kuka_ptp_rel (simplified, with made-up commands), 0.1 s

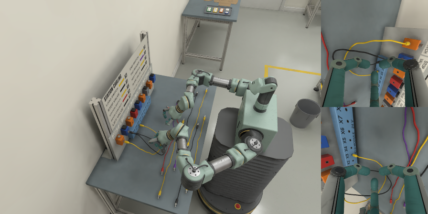R joints 91 10 -83 104 98 -116 -25, 546 44 143, 53 6 -84, -77 44 -46, 23, tips 0 -20 132, 17 10 132, -17 10 133. L joints 105 51 -105 124 77 -88 -33, 571 243 156, 69 5 -72, 54 63 56, 23, tips 0 20 132, 17 -10 132, -17 -10 133. Torso joints 280. Base. Camera 265 911 1299, 23 -62 -75, -95 -31 -3

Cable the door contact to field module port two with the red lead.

R: PTP_REL {A1 1.48, A2 1.62, A3 -2.52, A4 2.00, A5 2.40, A6 -0.86, A7 3.82}
R: GRIP(31.6)
L: PTP_REL {A1 0.65, A2 -1.57, A3 -2.00, A4 0.95, A5 2.83, A6 -4.13, A7 5.95}
L: GRIP(32.8)
